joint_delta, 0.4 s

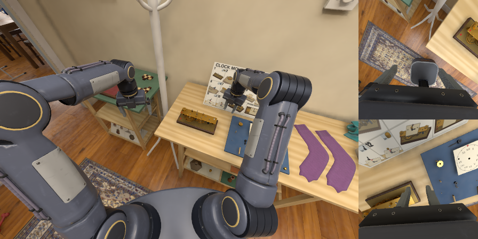R joints 5 43 -17 69 -9 63 34, 566 -369 140, 0 0 -100, -73 -68 0, 40. L joints -16 29 -1 86 -20 72 23, 496 142 250, 0 0 -100, 0 -100 0, 110. Torso joints 506. Base. Camera 50 -10 737, 62 -7 -78, -11 -99 0

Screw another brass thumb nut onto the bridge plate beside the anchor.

R658529581491449446070500 B500500500
